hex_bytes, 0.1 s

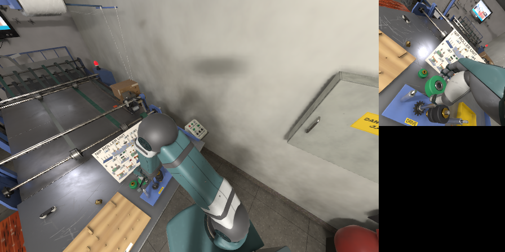R -287 774 339, -1 100 0, -83 0 55, 48, tips 15 14 124, 24 78 125, 6 76 125. Base. Camera 993, 0 69 72, 100 0 0

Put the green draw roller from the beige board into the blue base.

7687B184B7F57EC856A86800800800800800800800800800800800800
